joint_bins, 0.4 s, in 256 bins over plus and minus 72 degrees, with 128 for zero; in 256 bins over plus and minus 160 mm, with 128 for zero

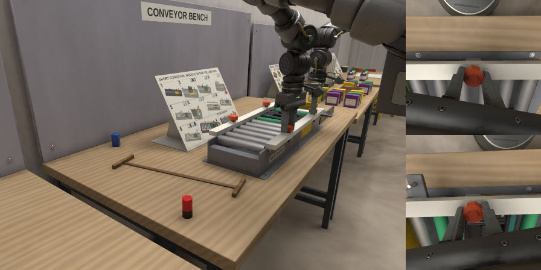R joints 104 33 -116 127 -69 -1 164, 420 -228 935, 0 0 -100, -30 95 0, 30. L joints 112 3 -122 123 -53 3 -162, 389 71 935, 0 0 -100, 12 99 0, 30. Torso joints 749. Base. Camera 6 923 1214, 63 -70 -33, -74 -67 1

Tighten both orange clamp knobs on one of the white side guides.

128 128 128 128 128 128 128 96 128 128 128 128 128 128 127 96 128 128 128 128
